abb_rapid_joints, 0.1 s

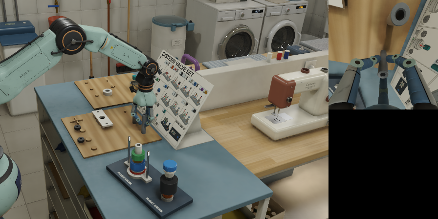R joints -9 45 72 -1 57 22, 600 94 64, 0 0 -100, 97 -22 0, 15, tips 0 -15 147, 13 8 146, -14 9 147. Torso joints 300. Base. Camera 73 -1218 902, 37 79 -48, 92 -39 6
MoveAbsJ [-8.9,45.1,72.2,-1.3,56.9,22.4], vmax, fine, tool0;
g_MoveTo 14.7;
Set_thumb [0.0,-14.6,146.7];
Set_index [13.1,7.9,146.0];
Set_middle [-13.8,8.5,146.7];
Set_torso [300.4];
Set_base [0.0,0.0,0.0];

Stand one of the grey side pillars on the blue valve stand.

MoveAbsJ [-8.9,44.7,72.3,-1.3,57.2,22.5], vmax, fine, tool0;
g_MoveTo 0.0;
Set_thumb [0.0,-8.5,144.4];
Set_index [6.2,3.7,142.9];
Set_middle [-5.2,2.6,142.2];
Set_base [0.0,0.2,0.0];
